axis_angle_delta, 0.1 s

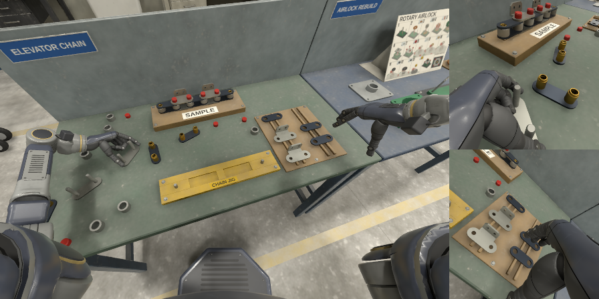R 431 -368 1042, 0 0 -100, 90 43 0, 96, tips 15 -12 123, 21 106 124, 4 106 125, -13 107 122, -28 104 102. L 491 364 874, -22 -64 -74, -95 33 0, 59, tips 15 4 125, 15 -97 126, 6 -43 75, -10 -40 66, -21 -39 60. Base. Head 0 54. Camera 106 0 1437, 58 0 -81, 0 -100 0

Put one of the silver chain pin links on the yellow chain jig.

right position: 0.0 0.0 0.0
left position: 0.0 0.0 0.0; gripper: 5.3; thumb: 0.0 -0.3 0.0; index: 0.0 0.6 0.0; middle: 0.0 0.0 0.0; ring: 0.0 0.0 0.0; little: 0.0 0.0 0.0
base: 0.0 0.0 0.0
